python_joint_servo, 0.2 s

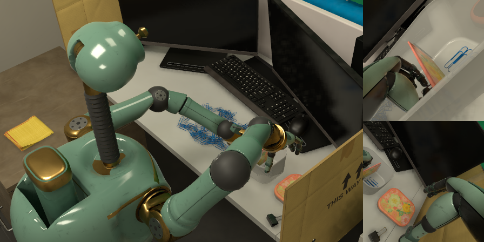R joints 164 30 20 114 111 37 -127, 425 -188 972, 0 0 -100, 100 0 0, 81, tips 13 -10 103, 18 89 104, 3 89 105. L joints 94 -1 52 62 70 45 -96, 524 7 756, 0 0 -100, -100 0 0, 0, tips 15 -28 91, 17 -44 92, 6 -37 56. Torso joints 595. Camera -259 -736 1888, 43 61 -67, 77 -63 -8
right.servo_j([2.871, 0.517, 0.352, 1.991, 1.944, 0.640, -2.219])
right.gripper.move(0.081)
right.move_thumb(0.013, -0.010, 0.103)
right.move_index(0.018, 0.089, 0.104)
right.move_middle(0.003, 0.089, 0.105)
left.servo_j([1.639, -0.024, 0.909, 1.081, 1.214, 0.794, -1.681])
left.gripper.move(0.000)
left.move_thumb(0.015, -0.028, 0.091)
left.move_index(0.017, -0.044, 0.092)
left.move_middle(0.006, -0.037, 0.056)
torso.move(0.595)

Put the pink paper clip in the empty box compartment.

left.servo_j([1.627, -0.028, 0.903, 1.071, 1.205, 0.786, -1.675])
left.move_thumb(0.015, -0.031, 0.089)
left.move_index(0.017, -0.041, 0.090)
left.move_middle(0.005, -0.037, 0.056)
